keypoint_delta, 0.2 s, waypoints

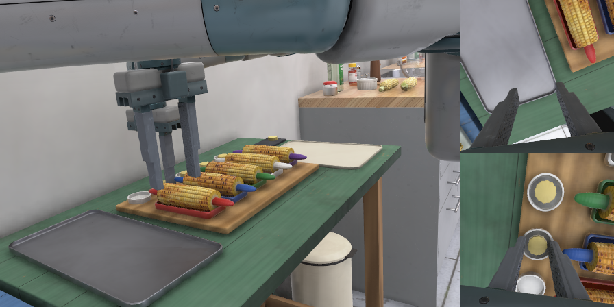R -184 282 918, 0 100 0, 82 0 -57, 37. L -105 186 622, 1 100 0, 77 -1 64, 57. Base. Camera 321, -3 25 97, 99 10 0

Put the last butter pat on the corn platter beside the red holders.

R503483503493500505504500497 L500500500 B500500500
